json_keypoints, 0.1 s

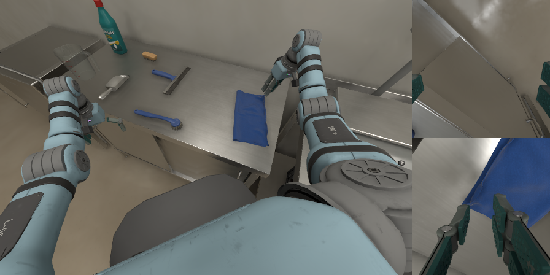R 493 -496 89, 24 2 -97, -1 100 2, 26. L 552 212 39, 0 0 -100, 0 100 0, 120. Camera 85 -26 564, 50 -20 -85, -37 -93 0
{"right": {"points": [464.6, -498.3, 205.9, 493.1, -519.3, 88.9, 492.5, -472.9, 89.7]}, "left": {"points": [552.3, 211.5, 158.9, 552.4, 281.7, 39.0, 552.3, 141.7, 38.8]}}

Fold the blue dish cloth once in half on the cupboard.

{"right": {"points": [478.7, -501.3, 190.4, 501.2, -525.5, 72.8, 513.8, -480.9, 75.2]}, "left": {"points": [552.2, 211.8, 158.9, 552.2, 281.8, 38.9, 552.1, 141.8, 38.9]}}
